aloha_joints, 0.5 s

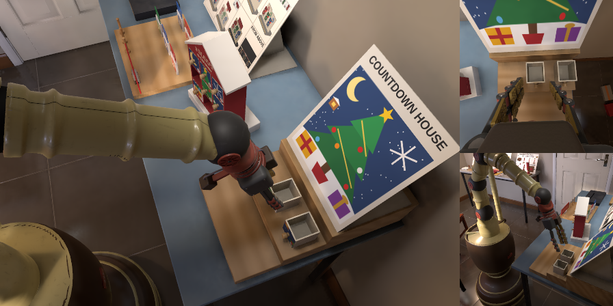R joints 5 2 25 91 3 39 -7, 669 -50 939, 38 -1 -93, -1 -100 0, 61. Torso joints 24. Base. Camera 474 -325 1639, 18 48 -86, 94 -35 0
[0.093, 0.042, 0.437, 1.587, 0.048, 0.688, -0.116, 0.46, 0.024, 0.000, 0.000, 0.000]

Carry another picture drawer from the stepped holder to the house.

[0.088, 0.079, 0.457, 1.575, 0.047, 0.642, -0.113, 0.46, 0.024, 0.000, 0.000, 0.000]
